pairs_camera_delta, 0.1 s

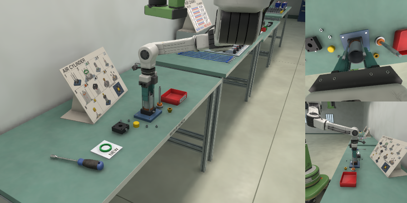R -22 -26 1328, -1 89 45, 51 -39 77, 45. Base. Camera 684, 1 -89 -45

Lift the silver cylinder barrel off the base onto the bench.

position x=+0 y=-13 z=-6 grip=-10 | base forward=+0 left=+0 turn_left=+0.0
